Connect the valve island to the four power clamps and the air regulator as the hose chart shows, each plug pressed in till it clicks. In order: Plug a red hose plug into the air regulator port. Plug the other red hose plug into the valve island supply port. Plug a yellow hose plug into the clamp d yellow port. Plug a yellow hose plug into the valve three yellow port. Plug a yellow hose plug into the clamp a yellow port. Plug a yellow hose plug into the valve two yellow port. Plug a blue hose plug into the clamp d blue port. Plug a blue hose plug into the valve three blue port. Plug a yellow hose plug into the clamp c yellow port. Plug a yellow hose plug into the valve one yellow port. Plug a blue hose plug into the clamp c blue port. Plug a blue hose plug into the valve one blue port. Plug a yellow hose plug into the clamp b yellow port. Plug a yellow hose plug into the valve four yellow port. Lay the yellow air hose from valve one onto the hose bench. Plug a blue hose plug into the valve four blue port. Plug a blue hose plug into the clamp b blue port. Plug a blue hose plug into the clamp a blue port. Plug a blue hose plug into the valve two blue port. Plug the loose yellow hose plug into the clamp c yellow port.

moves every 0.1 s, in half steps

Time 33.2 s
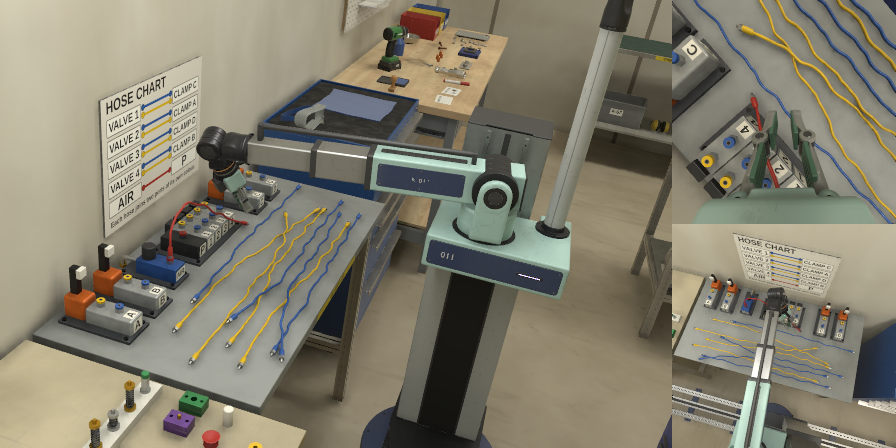C528 R458731695540588527556500417017e460680675

R500502496
hold
hold
hold
R498502508500496502500
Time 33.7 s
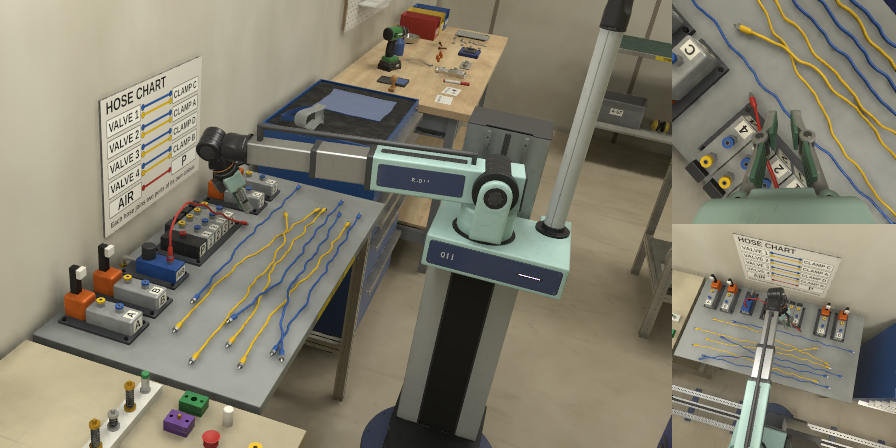C528 R458732695540588527556500417017e460680675

R497504518498492502500
R495510538496480504500
R492516556494470506500
R492524570494462508500
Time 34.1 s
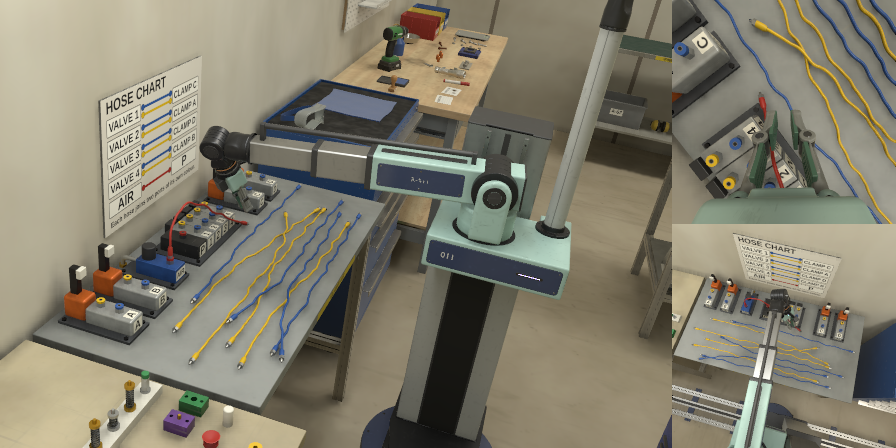C528 R457733701534589529565500424017e462681679

R492532574492460508500
R494546566494464506500
R498560556494472504500
R501572536
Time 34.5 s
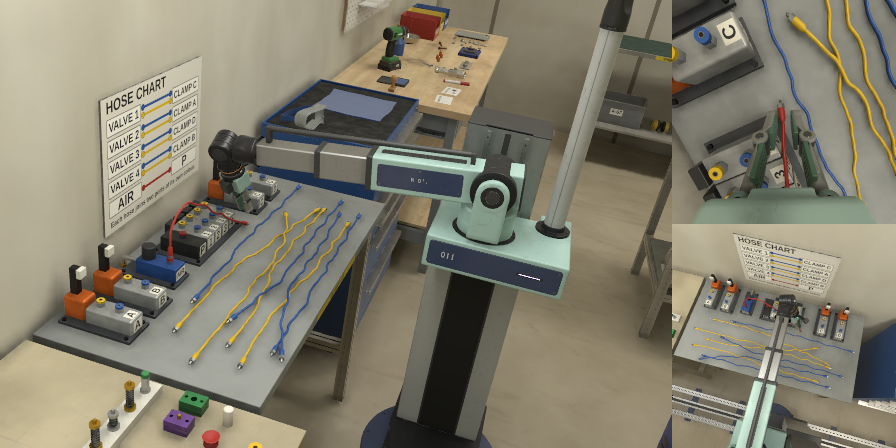C528 R456741712525592531579499438017e466686687

R505574520498492502500
R518560497
R529538481504498500500
R529520477510500494500
